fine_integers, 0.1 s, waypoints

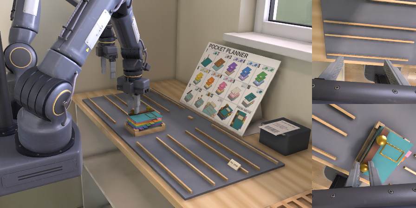R 412 29 83, 0 -1 -100, 57 -82 0, 17. L 414 280 160, -1 0 -100, 1 -100 0, 85. Base. Camera -88 -1059 552, 45 82 -35, 88 -48 1
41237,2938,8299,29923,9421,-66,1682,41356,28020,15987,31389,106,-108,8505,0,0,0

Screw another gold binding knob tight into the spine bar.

41161,2977,8251,31327,1913,-95,0,41368,27980,15980,31367,84,-160,8504,-33,6,-1
